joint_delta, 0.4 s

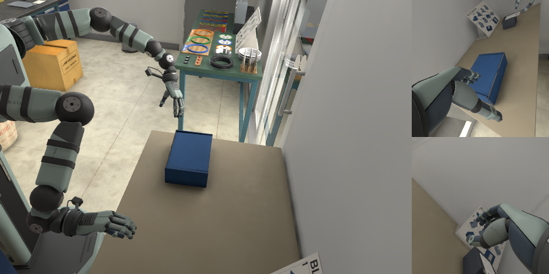R joints 87 -8 -52 113 -46 102 9, 498 -394 973, 73 -11 -67, 67 -10 74, 35, tips 13 16 104, 17 63 106, 4 63 105, -11 64 102. L joints 102 29 46 62 13 -44 -69, 606 151 995, -26 -22 -94, -65 76 0, 81, tips 12 10 103, 18 -88 104, 3 -90 105, -11 -90 102. Torso joints 819. Base. Camera 607 -808 1628, 13 77 -62, 99 -10 9

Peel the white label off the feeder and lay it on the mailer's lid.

R393640424347509510583501t500500500i500499500m500500500r500500500 L499500500500500500500499t500499500i500500500m500500500r500500500 B500500500
